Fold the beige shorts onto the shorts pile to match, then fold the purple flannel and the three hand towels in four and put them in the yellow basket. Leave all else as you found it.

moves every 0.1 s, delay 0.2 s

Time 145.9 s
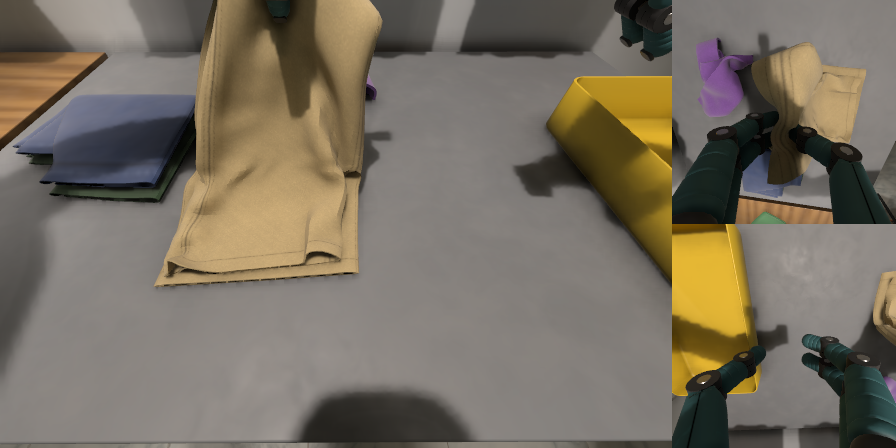C552 R557520307500600500400500500039t500471646i512527647m488527647e618449265 L486519324499599511500511401002t500509644i512489646m488491646e415461293 E500552

L497478490503500500500
L497478491503500500500
L498478491503500500500
L497478491503500500500
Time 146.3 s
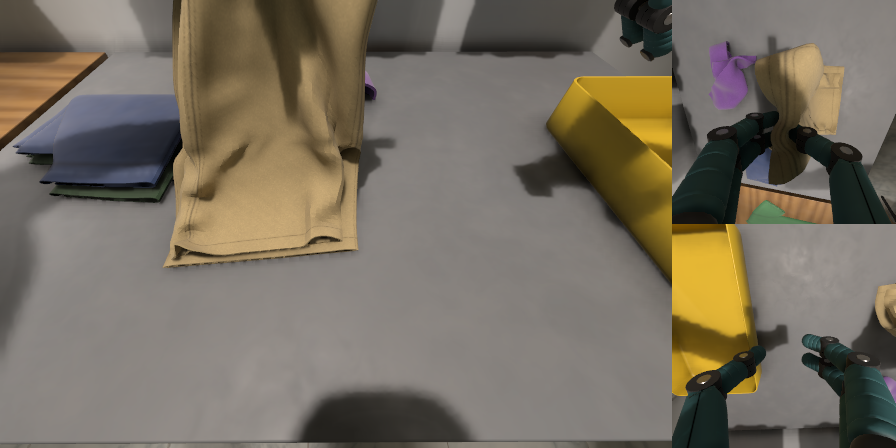C552 R557520307500600500400500500039t500471646i512527647m488527647e618449265 L485509319500599516500516401002t500509644i512489646m488491646e412455292 E500552

L497477491503500500500
L497477492503500500500
L498479493502500500500
L498482494502500501500
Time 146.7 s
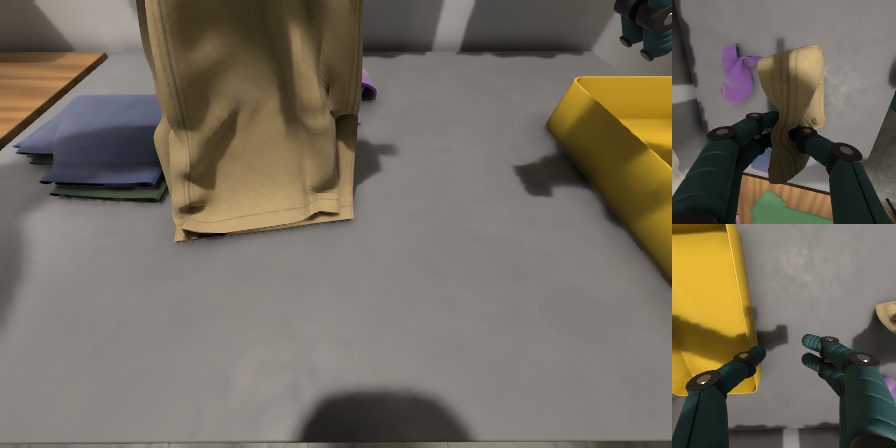C552 R557520307500600500400500500039t500471646i512527647m488527647e618449265 L483499315500598521500521402002t500509644i512489646m488491646e410450290 E500552

L498486496502500501500
L498491497501500500500
L499495498
hold
